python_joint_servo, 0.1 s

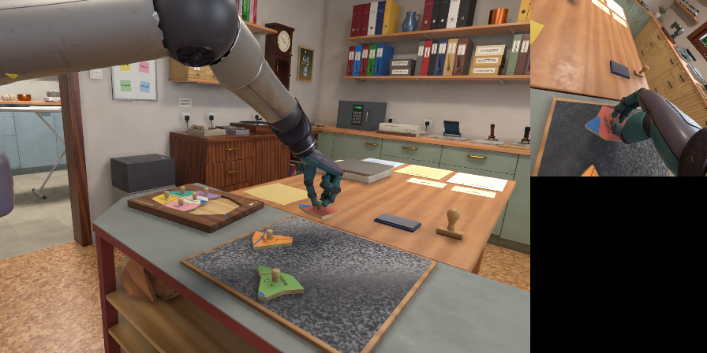R joints 55 81 67 71 -109 51 66, 686 -272 96, 0 -1 -100, 81 -59 0, 6, tips 16 38 123, 24 59 125, 6 58 125, -10 43 57, -22 42 51. Torso joints 692. Camera -14 -565 330, 82 53 -24, 55 -83 5
arm.servo_j([0.958, 1.409, 1.169, 1.242, -1.896, 0.888, 1.148])
arm.gripper.move(0.006)
arm.move_thumb(0.016, 0.038, 0.123)
arm.move_index(0.024, 0.059, 0.125)
arm.move_middle(0.006, 0.058, 0.125)
arm.move_ring(-0.010, 0.043, 0.057)
arm.move_little(-0.022, 0.042, 0.051)
torso.move(0.692)

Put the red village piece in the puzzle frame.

arm.servo_j([0.974, 1.406, 1.204, 1.312, -1.865, 0.820, 0.995])
arm.gripper.move(0.000)
arm.move_thumb(0.017, 0.043, 0.122)
arm.move_index(0.023, 0.055, 0.124)
arm.move_middle(0.006, 0.056, 0.124)
arm.move_ring(-0.010, 0.043, 0.056)
torso.move(0.693)
